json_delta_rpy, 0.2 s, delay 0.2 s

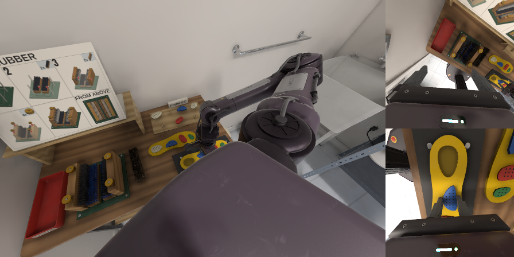R 239 -301 834, 0 1 -100, 94 -35 0, 33. L 523 232 1221, 0 0 -100, 0 -100 0, 110. Base. Head -49 54. Camera 102 -56 1447, 38 -44 -82, -75 -66 0

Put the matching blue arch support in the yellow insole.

{"right": {"position": {"x": -0.2, "y": -0.4, "z": 1.0}, "grip": 0.28}}
